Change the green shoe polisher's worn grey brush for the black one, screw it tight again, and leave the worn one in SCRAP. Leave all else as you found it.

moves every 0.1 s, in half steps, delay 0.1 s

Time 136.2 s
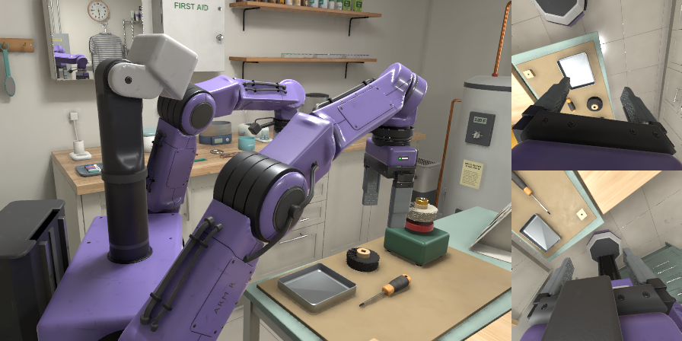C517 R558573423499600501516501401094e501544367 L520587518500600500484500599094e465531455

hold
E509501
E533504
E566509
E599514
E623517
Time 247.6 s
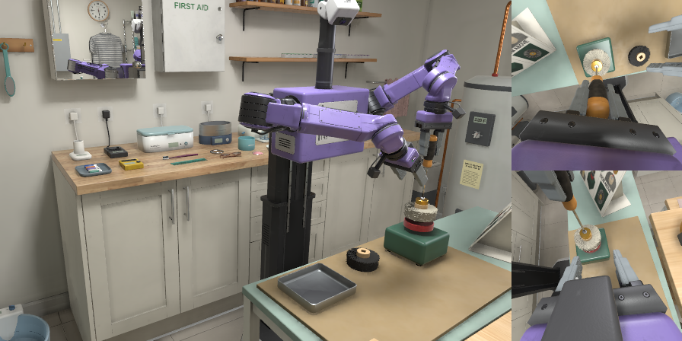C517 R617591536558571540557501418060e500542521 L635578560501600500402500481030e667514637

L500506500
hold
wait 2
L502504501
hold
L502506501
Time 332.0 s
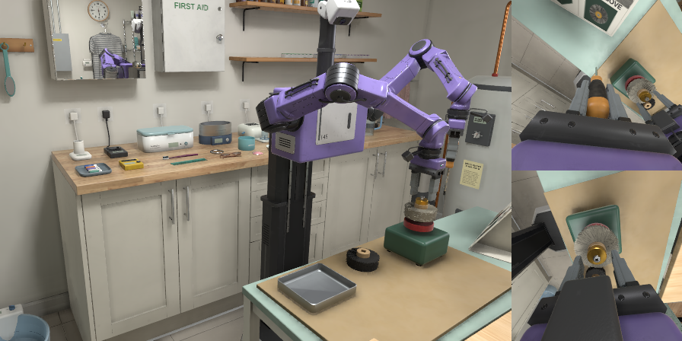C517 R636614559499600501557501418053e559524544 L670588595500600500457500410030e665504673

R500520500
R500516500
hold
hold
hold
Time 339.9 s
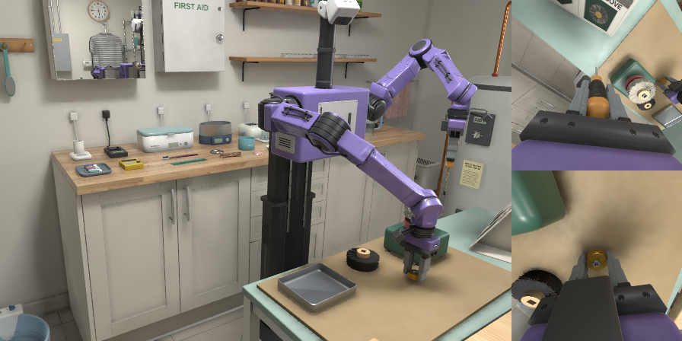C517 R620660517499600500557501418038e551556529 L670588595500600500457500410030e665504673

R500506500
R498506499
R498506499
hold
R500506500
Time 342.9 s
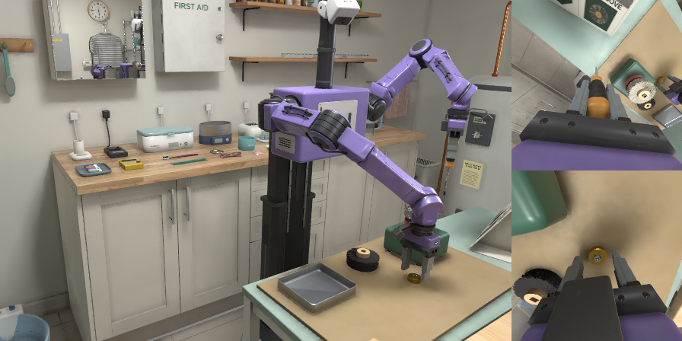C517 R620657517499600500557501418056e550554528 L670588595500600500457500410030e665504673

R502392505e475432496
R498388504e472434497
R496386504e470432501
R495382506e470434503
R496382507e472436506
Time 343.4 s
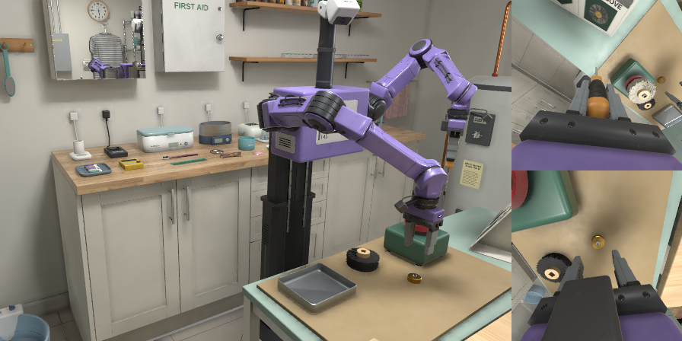C517 R620638518499600500557500418056e545540528 L670588595500600500457500410030e665504673

R499384511e477438511
R504396518e485448512
R509410527
R518432545
R528450561500502500500
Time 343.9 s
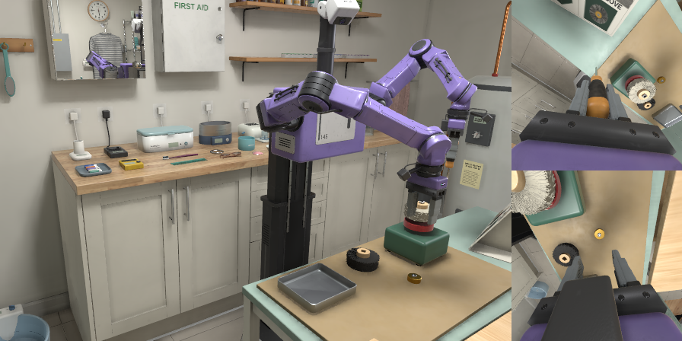C517 R620615521499600500557501418056e541529529 L669588595500600500457500410030e665504673

R536466581
R539478596
R540486603e544484533
R540494607e546488534
R540502607e549494536
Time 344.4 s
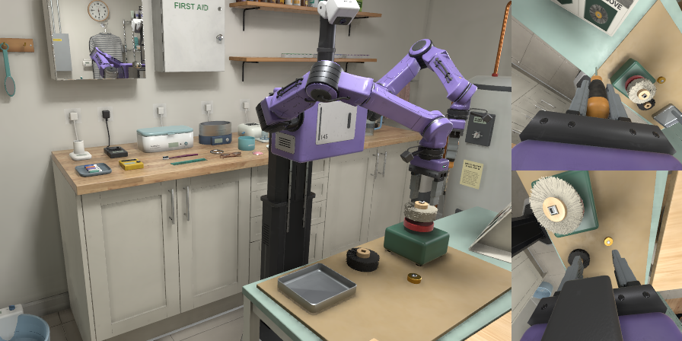C517 R626607536499600500556500417056e547523535 L669588595500600500457500410030e665504673

R538512602500500500503
R536520590
R530526573
R524526555
R516524539
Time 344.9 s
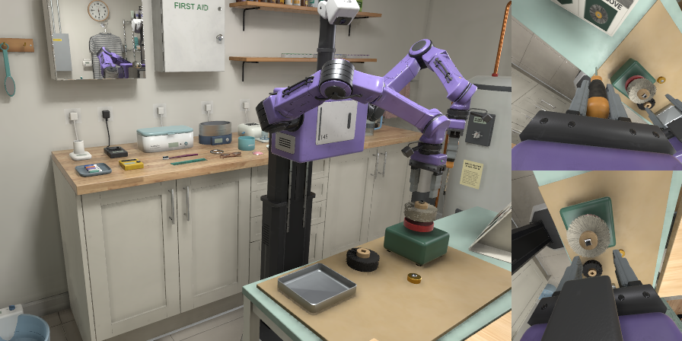C517 R634610555499600500556500417059e556522543 L670588595500600500457500410030e665504673

R509516522
hold
hold
hold
R500504500
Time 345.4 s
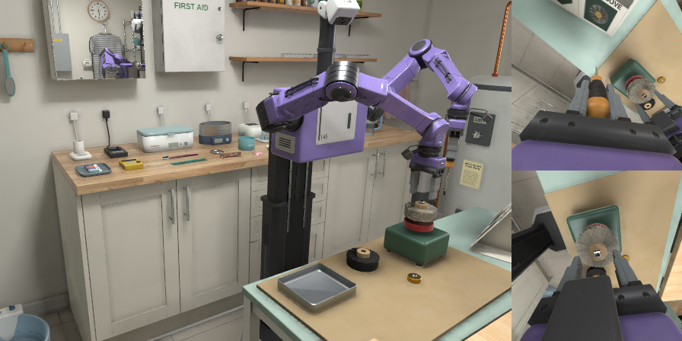C517 R636613560499600500556500417059e560523545 L669588595500600500457500410030e665504673

R500506500
R500512500
R500518500500500500496
R500526500
R500530500500500500496
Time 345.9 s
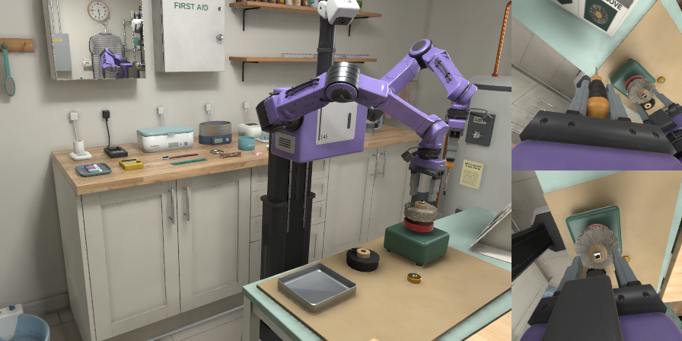C517 R636615560499600500556500417055e560524545 L669588595500600500457500410030e665504673

R500530500
R500526500
R500522500
R500516500e504516493
R500510500e501512494
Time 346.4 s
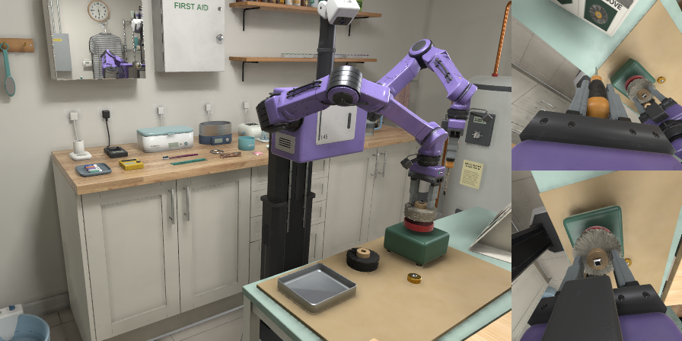C517 R636620560499600500556500417053e562527545 L670588595500600500457500410030e665504673

Re500508496
hold
hold
hold
R500500500500500500460
R500500500500500500460
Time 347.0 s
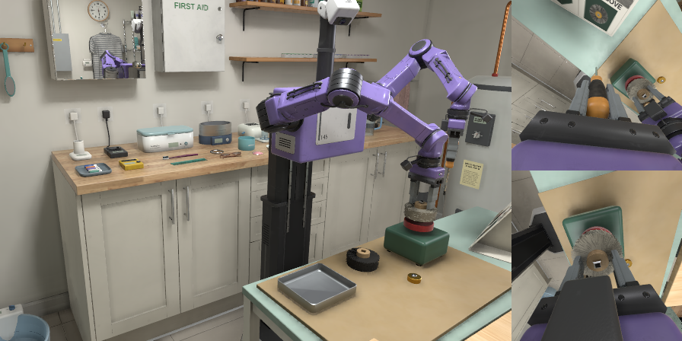C517 R636621560499600500556500417053e562528544 L669588595500600500457500410030e665504673

R500500500500500500460
R500500500500500500490
R500500500500500500490
R500500500500500500490
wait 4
R497498501
R498494499
R498488499
R498484499
R498482499
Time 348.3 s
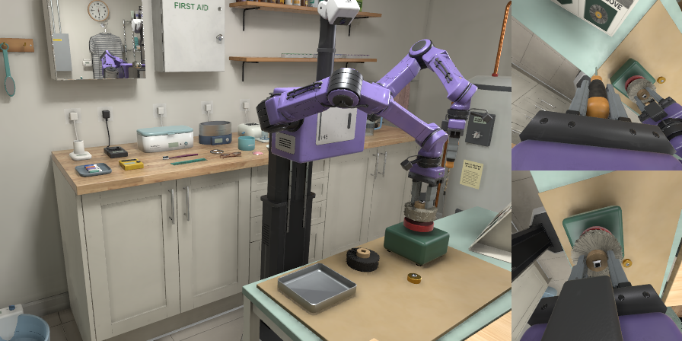C517 R636621560499600500556501417039e562528544 L670588595500600500457500410030e665504673

R498482499
R500482500
R500482500
R500482500
R500484500
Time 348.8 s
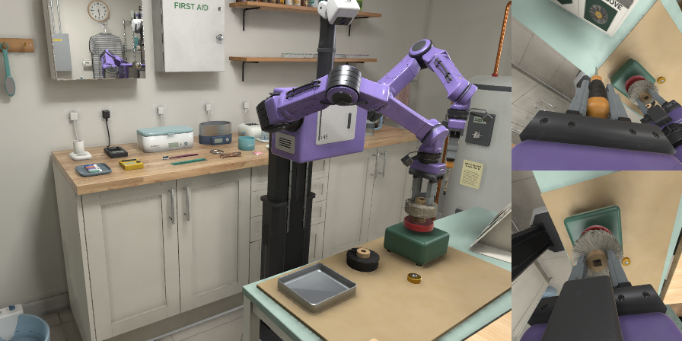C517 R636617560499600500556501417039e561526544 L670588595500600500457500410030e665504673

R500484500
R500484500
R499484502
R497484501
R498484499
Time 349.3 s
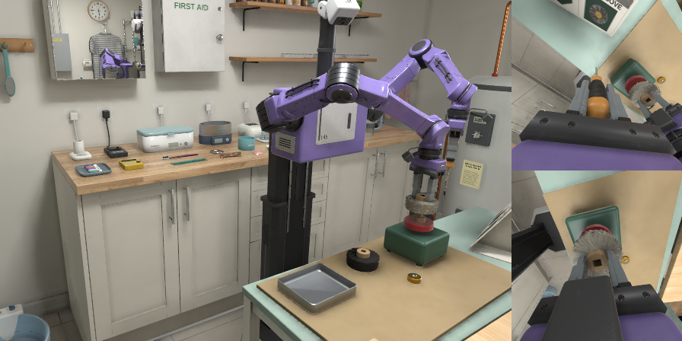C517 R636614560499600500556500417039e560524545 L670588595500600500457500410030e665504673

R500484500
R500482500
R498482499
R498482499
R498484499
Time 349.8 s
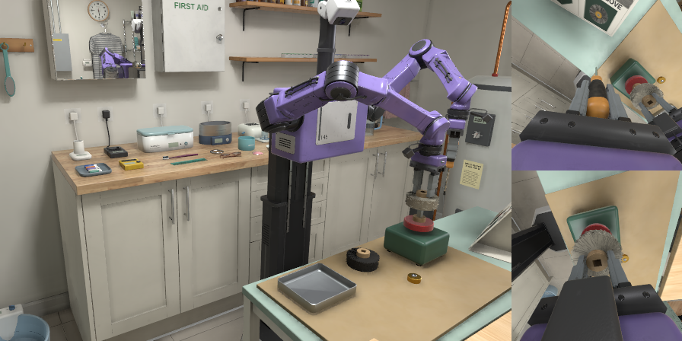C517 R636611560499600500556501417039e559523545 L670588595500600500457500410030e665504673

R500484500
R500484500
R500482500
R500484500
R500484500
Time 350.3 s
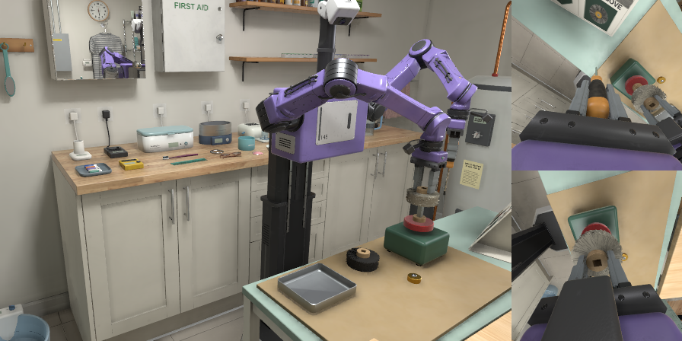C517 R636608560499600500556501417039e559521545 L669588595500600500457500410030e665504673

R500484500
R500482500
R500482500
R499486502
hold
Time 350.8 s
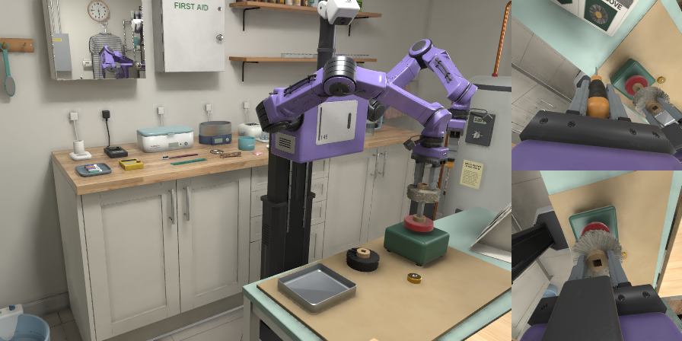C517 R636605560499600500556501417039e558520546 L670588595500600500457500410030e665504673

hold
hold
hold
R488498492
R477498484e479498480
R458494472500498500500
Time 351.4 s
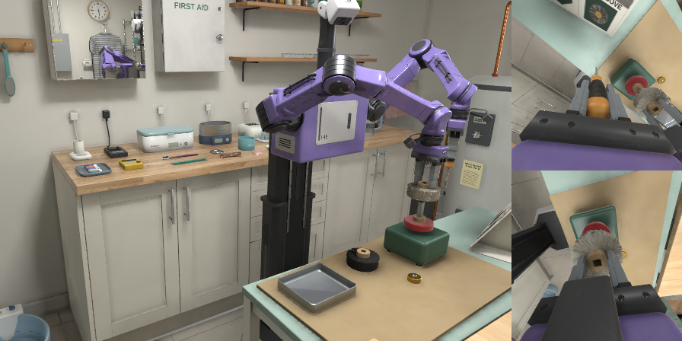C517 R636604560499600500556501417039e557519546 L670588595500600500457500410030e665504673

R443492462
R427492450502498501500
R413494441
R403502435502496501500e406492455
R398510435502494501500e402500455
